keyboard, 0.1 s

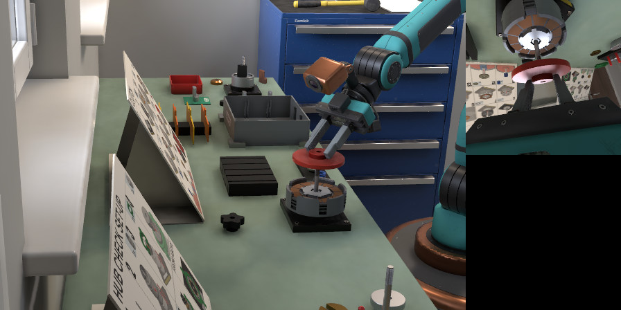R 192 522 1480, -55 63 -55, 70 0 -71, 39. Base. Camera 676, 1 34 94, 100 -3 0

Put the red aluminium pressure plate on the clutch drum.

> f3 x10
